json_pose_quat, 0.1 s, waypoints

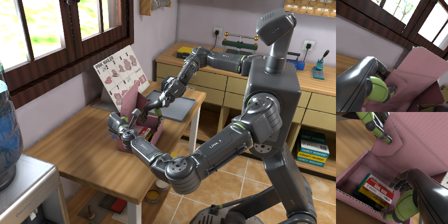R 500 -2 928, 3 0 -100, 100 2 3, 54, tips 15 12 125, 21 81 125, 4 81 125, -13 82 122, -27 83 109. L 602 88 993, 12 -94 -32, -98 -5 -21, 2, tips 13 -39 123, 18 -56 125, 3 -56 123, -14 -55 122, -27 -57 109. Base. Camera 141 1022 1644, 22 -83 -52, -96 -29 5
{"right": {"position": [0.500, -0.002, 0.928], "rotation": [0.012, 0.700, 0.714, 0.013], "gripper": 0.054, "thumb": [0.015, 0.012, 0.125], "index": [0.021, 0.081, 0.125], "middle": [0.004, 0.081, 0.125], "ring": [-0.013, 0.082, 0.122], "little": [-0.027, 0.083, 0.109]}, "left": {"position": [0.602, 0.088, 0.993], "rotation": [0.335, 0.544, -0.602, 0.479], "gripper": 0.002, "thumb": [0.013, -0.039, 0.123], "index": [0.018, -0.056, 0.125], "middle": [0.003, -0.056, 0.123], "ring": [-0.014, -0.055, 0.122], "little": [-0.027, -0.057, 0.109]}, "base": [0.000, 0.000, 0.000]}

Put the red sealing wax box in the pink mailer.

{"right": {"position": [0.500, -0.001, 0.928], "rotation": [0.011, 0.700, 0.714, 0.011], "ring": [-0.013, 0.083, 0.122]}, "left": {"position": [0.603, 0.089, 0.991], "rotation": [0.339, 0.546, -0.603, 0.472], "gripper": 0.000, "thumb": [0.012, -0.065, 0.111], "index": [0.020, -0.039, 0.117], "middle": [0.004, -0.048, 0.120], "ring": [-0.013, -0.051, 0.120]}}
